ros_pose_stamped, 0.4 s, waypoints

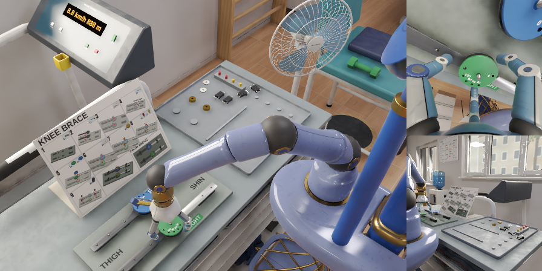R 368 449 51, 0 -5 -100, 2 -100 5, 91, tips 0 -53 147, 46 27 147, -46 27 147. Base. Camera -133 888 1138, 44 -53 -72, -76 -65 1
pose: {position: {x: 0.3679, y: 0.4493, z: 0.0507}, orientation: {x: 1.000, y: 0.008, z: -0.001, w: 0.026}}
gripper: {position: 0.0907}
thumb: {thumb_x: 0.0000, thumb_y: -0.0531, thumb_z: 0.1467}
index: {index_x: 0.0461, index_y: 0.0269, index_z: 0.1467}
middle: {middle_x: -0.0464, middle_y: 0.0270, middle_z: 0.1467}
base: {forward: 0.0000, left: 0.0000, turn_left: 0.000}

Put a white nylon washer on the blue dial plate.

pose: {position: {x: 0.3687, y: 0.4489, z: 0.0630}, orientation: {x: 1.000, y: 0.008, z: -0.001, w: 0.026}}
gripper: {position: 0.0904}
thumb: {thumb_x: 0.0000, thumb_y: -0.0541, thumb_z: 0.1467}
index: {index_x: 0.0461, index_y: 0.0267, index_z: 0.1468}
middle: {middle_x: -0.0463, middle_y: 0.0268, middle_z: 0.1468}
base: {forward: -0.0001, left: 0.0000, turn_left: 0.000}
